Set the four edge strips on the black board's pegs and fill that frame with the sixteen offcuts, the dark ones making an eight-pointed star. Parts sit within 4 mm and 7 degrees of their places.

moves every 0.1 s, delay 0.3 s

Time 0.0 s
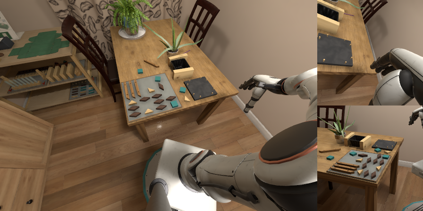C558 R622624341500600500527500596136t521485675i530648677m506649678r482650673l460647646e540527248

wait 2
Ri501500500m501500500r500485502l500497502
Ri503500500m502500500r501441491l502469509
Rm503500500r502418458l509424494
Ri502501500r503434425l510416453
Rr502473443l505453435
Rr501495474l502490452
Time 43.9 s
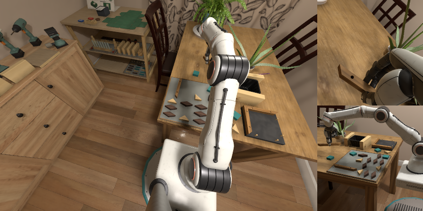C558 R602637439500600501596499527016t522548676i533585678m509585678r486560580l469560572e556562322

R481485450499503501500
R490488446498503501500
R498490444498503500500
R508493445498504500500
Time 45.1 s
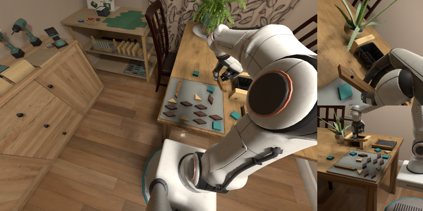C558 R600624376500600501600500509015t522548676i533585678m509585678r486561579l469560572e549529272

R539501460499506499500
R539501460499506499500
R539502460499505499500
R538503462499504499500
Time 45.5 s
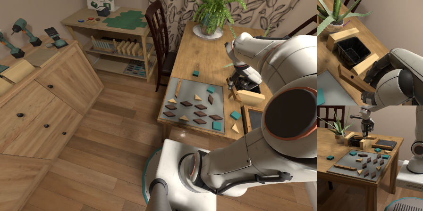C558 R616625359500600501600500501015t522548676i533585678m509585678r486561579l469560572e549527262

R538504463499504498500
R538505463499504498500
R539506463499504499500
R542508463499504499500
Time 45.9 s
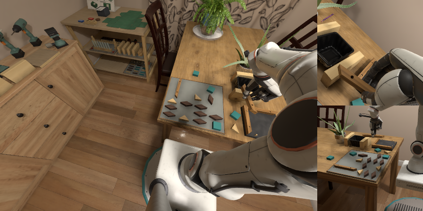C558 R631626344500600500600500495015t522548676i533585678m509585678r486561579l469560572e548527256

R543509466500503498500
R544512469500503498500t501524492
R544515472499504498500
R546519476499504498500
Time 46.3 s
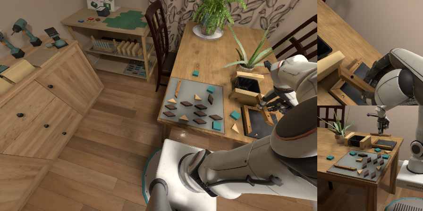C558 R650629326500600500599500489015t522548676i533585678m509585678r486561579l469560572e549527256

R547522478499505498500
R544524482500505498500
R539524487500505498500
R530523492499504498500
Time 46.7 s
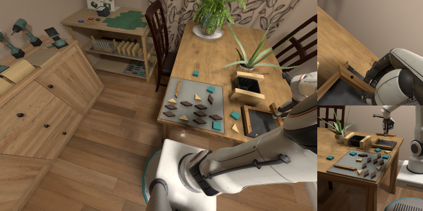C558 R670637315500600499599500484016t521548677i533585678m509585678r486561579l469560572e557528261

R520520497499503498500
R510511499
hold
R500499500500500498500
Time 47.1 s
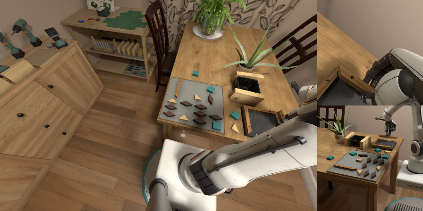C558 R683646310500600499598500479016t521548677i533585678m509585678r486561579l469560572e571532267

hold
hold
hold
R499499500
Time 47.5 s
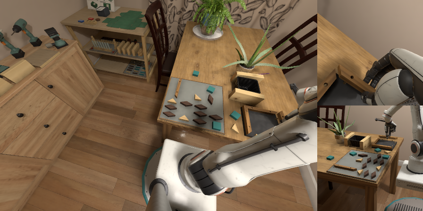C558 R686649310501600499597499477016t521548677i533585678m509585678r486561579l469560572e574533269

R499499501
R499499501
hold
hold
R499502500
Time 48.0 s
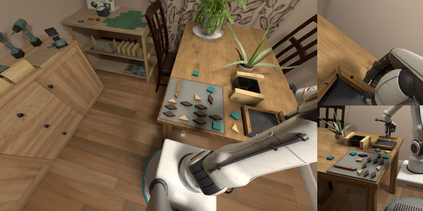C558 R686649310502600499597498477016t521548677i533585678m509585678r486561579l469560572e574533269

R499504501501501500500
R499505501
R499503500
R500502500
hold
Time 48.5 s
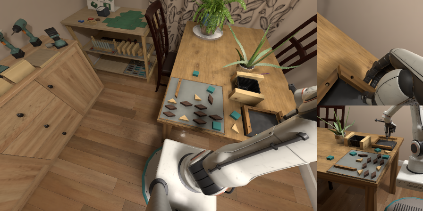C558 R686650311502600500597498476016t521548677i533585678m509585678r486561579l469560572e575533269

R500500501
R499499501
R498499501
R497499500
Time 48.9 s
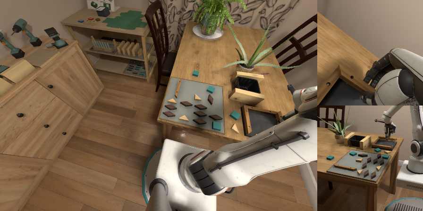C558 R686651311502600500597498476016t521548677i533585678m509585678r486561579l469560572e575534270

hold
R499500499
R500500499
R501500499
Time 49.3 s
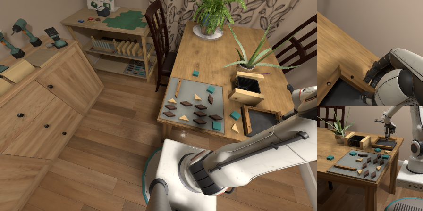C558 R686652311502600500597498476015t521548677i533585678m509584678r486561579l469560572e575534270

hold
R501500500
R500500501
R499500501
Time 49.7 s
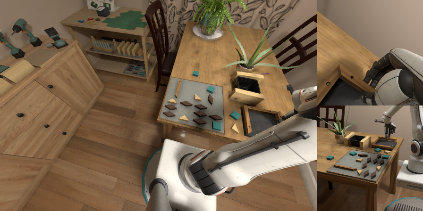C558 R686652311502600500597498476015t521548677i533585678m509584678r486561579l469560572e575534270

R498501501
R498502501
hold
hold
R499500501
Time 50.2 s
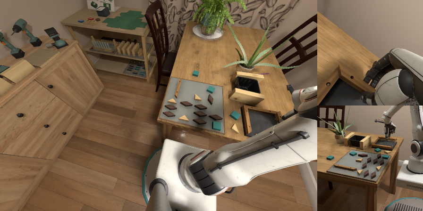C558 R686652311502600500597498476015t521548677i533585678m509584678r486561579l469560572e576534270

R499499501501500501500
hold
R498499501
R497499500
hold
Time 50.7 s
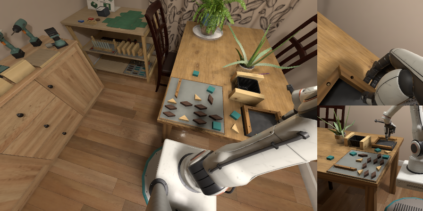C558 R686652311501600500597499476015t521548677i533585678m509584678r486561579l469560572e576534270

R499500499
R500500499
R501500500
hold
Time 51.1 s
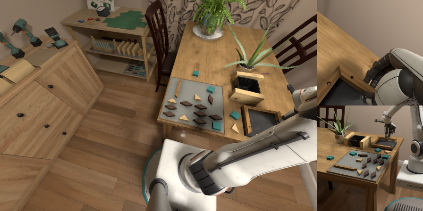C558 R686652311501600500597499476015t521548677i533585678m509584678r486561579l469560572e575534270

R500500501
R499501501
hold
R498502501
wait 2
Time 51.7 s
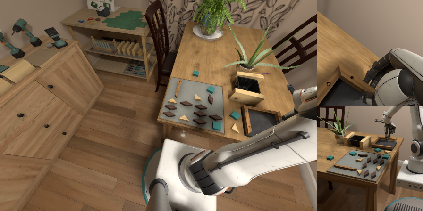C558 R686652311501600500597499476015t521548677i533585678m509584678r486561579l469560572e576534270

R500499500
R500496500
R500496501
R500498500
R500500500
R499500500
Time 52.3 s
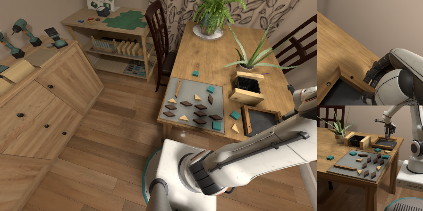C558 R686652311501600500597499476015t521548677i533585678m509584678r486561579l469560572e576534270

R498500500
R497500500
hold
hold
